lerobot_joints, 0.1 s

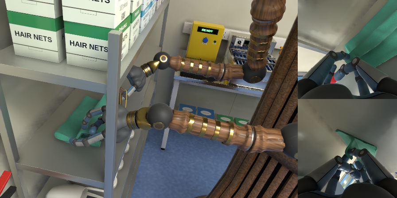R joints -3 -32 46 118 61 -42 -134, 436 -586 1016, 87 -14 -47, 16 99 0, 0, tips 0 34 122, 12 -1 179, 0 54 179, -5 0 174. L joints -76 20 35 79 2 -34 75, 616 -411 1019, 57 -68 -45, -77 -64 0, 18, tips 0 -34 122, 1 0 172, 0 -72 179, -14 0 181. Torso joints 575. Camera 857 203 1571, -54 -65 -54, -81 57 12
{"right_j1.pos": -2.9, "right_j2.pos": -32.3, "right_j3.pos": 46.4, "right_j4.pos": 118.1, "right_j5.pos": 60.7, "right_j6.pos": -41.8, "right_j7.pos": -134.3, "right_grip.pos": 0, "right_thumb_x.pos": 0.0, "right_thumb_y.pos": 34.4, "right_thumb_z.pos": 121.6, "right_index_x.pos": 12.3, "right_index_y.pos": -0.7, "right_index_z.pos": 178.6, "right_middle_x.pos": 0.0, "right_middle_y.pos": 54.4, "right_middle_z.pos": 179.0, "right_ring_x.pos": -5.1, "right_ring_y.pos": 0.2, "right_ring_z.pos": 173.6, "left_j1.pos": -76.1, "left_j2.pos": 20.2, "left_j3.pos": 35.0, "left_j4.pos": 79.4, "left_j5.pos": 2.2, "left_j6.pos": -33.6, "left_j7.pos": 74.6, "left_grip.pos": 9, "left_thumb_x.pos": 0.0, "left_thumb_y.pos": -34.2, "left_thumb_z.pos": 122.3, "left_index_x.pos": 1.5, "left_index_y.pos": 0.1, "left_index_z.pos": 171.5, "left_middle_x.pos": 0.0, "left_middle_y.pos": -72.2, "left_middle_z.pos": 179.3, "left_ring_x.pos": -14.4, "left_ring_y.pos": -0.1, "left_ring_z.pos": 181.2, "t1.pos": 574.8}

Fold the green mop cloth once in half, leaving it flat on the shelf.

{"right_j1.pos": -2.5, "right_j2.pos": -33.6, "right_j3.pos": 44.7, "right_j4.pos": 118.0, "right_j5.pos": 58.9, "right_j6.pos": -42.1, "right_j7.pos": -133.2, "right_grip.pos": 1, "right_thumb_x.pos": 0.0, "right_thumb_y.pos": 34.3, "right_thumb_z.pos": 121.7, "right_index_x.pos": -3.1, "right_index_y.pos": -0.4, "right_index_z.pos": 169.2, "right_middle_x.pos": 0.0, "right_middle_y.pos": 54.7, "right_middle_z.pos": 179.1, "right_ring_x.pos": 0.6, "right_ring_y.pos": -0.4, "right_ring_z.pos": 170.8, "left_j1.pos": -77.1, "left_j2.pos": 18.6, "left_j3.pos": 35.4, "left_j4.pos": 80.6, "left_j5.pos": 1.0, "left_j6.pos": -35.8, "left_j7.pos": 76.3, "left_grip.pos": 9, "left_thumb_x.pos": 0.0, "left_thumb_y.pos": -34.8, "left_thumb_z.pos": 122.5, "left_index_x.pos": -2.7, "left_index_y.pos": 0.0, "left_index_z.pos": 168.4, "left_middle_x.pos": 0.0, "left_middle_y.pos": -72.2, "left_middle_z.pos": 179.2, "left_ring_x.pos": -9.4, "left_ring_y.pos": -0.1, "left_ring_z.pos": 178.9, "t1.pos": 574.8}
